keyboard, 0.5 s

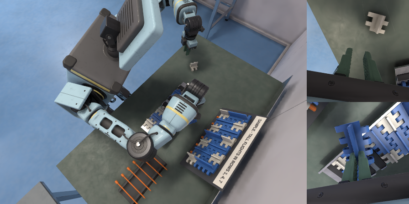R 169 798 334, -1 100 0, -94 -1 -34, 5. L 204 831 752, 0 100 0, 33 0 -94, 24. Base. Camera 962, -1 90 43, 100 1 0

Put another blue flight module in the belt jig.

R> d40 f2 w113 q25 x5
